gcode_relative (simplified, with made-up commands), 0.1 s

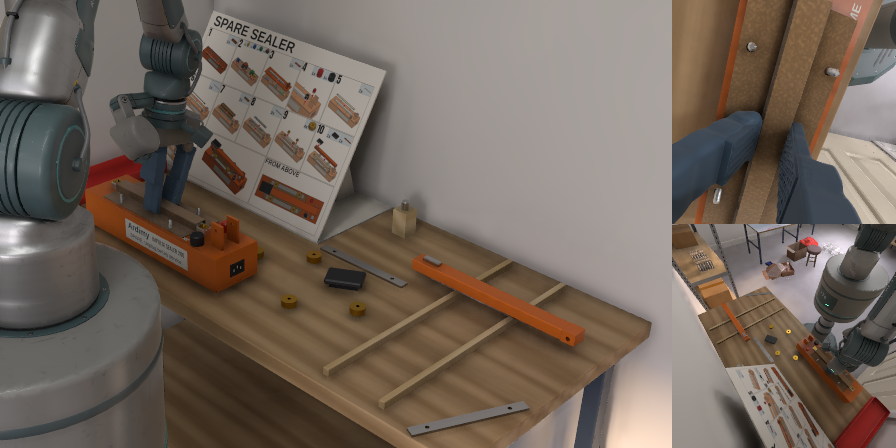R 397 338 79, -17 -2 -98, -98 -13 17, 19. Base. Camera -418 -1043 895, 58 67 -47, 77 -64 4

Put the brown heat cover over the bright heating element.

G91 G1 X-0.1 Y0.8 Z-0.5 A0.0 B0.1 C-0.5 S34.2
